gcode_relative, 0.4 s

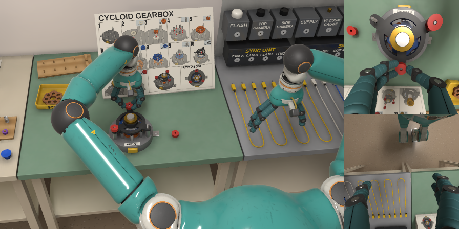R 346 -136 206, 0 0 -100, 0 100 0, 126, tips 0 -75 146, 12 74 147, -12 74 147. L 578 278 92, 1 0 -100, -1 100 0, 15, tips 0 17 145, 12 -15 146, -12 -15 146. Base. Camera -420 301 1081, 68 -12 -72, -13 -99 4

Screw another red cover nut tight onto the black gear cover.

T2 G91 G1 X1.7 Y0.0 Z-0.1 A-0.2 B0.3 C-48.0 S0.2
